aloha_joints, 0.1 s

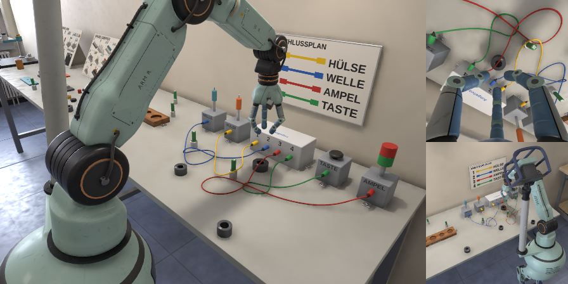R joints -20 26 87 -3 58 -99, 509 181 167, 3 0 -100, -51 86 -1, 30, tips 0 -23 146, 20 11 147, -20 12 146. Torso joints 280. Base. Camera -18 -551 574, 38 80 -46, 91 -42 0
[-0.346, 0.455, 1.514, -0.060, 1.018, -1.729, 0.21, 0.000, -0.023, 0.146, 0.020, 0.011, 0.147, -0.020, 0.012, 0.146, 0.280, 0.000, 0.000, 0.000]

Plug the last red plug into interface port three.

[-0.343, 0.423, 1.521, -0.052, 1.074, -1.737, 0.21, 0.000, -0.023, 0.147, 0.020, 0.012, 0.147, -0.019, 0.012, 0.146, 0.280, 0.000, 0.000, 0.000]
